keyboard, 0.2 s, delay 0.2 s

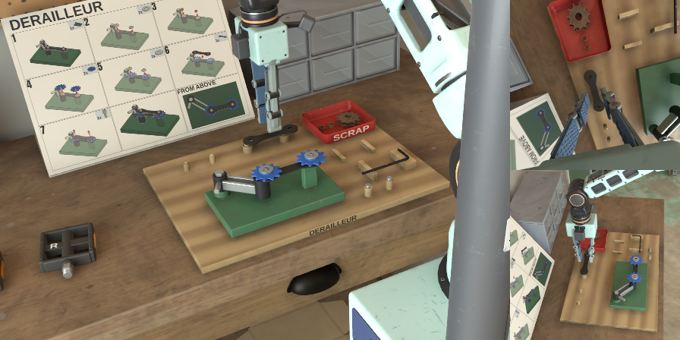R -29 603 1131, 0 100 -1, 40 -1 -92, 29. Base. Camera 1555, -5 53 84, 100 9 0

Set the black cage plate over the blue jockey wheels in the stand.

> f3
